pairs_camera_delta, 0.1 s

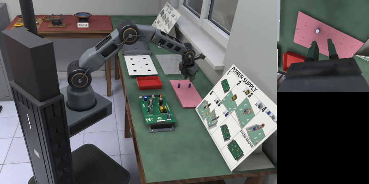R 292 -83 1447, 20 68 70, 68 42 -60, 28. Base. Camera 790, 5 -84 -53

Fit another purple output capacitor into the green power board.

position x=+15 y=-7 z=+35 rotation rx=+0.2 ry=+2.9 rz=+1.1 | base forward=+0 left=+0 turn_left=+0.0
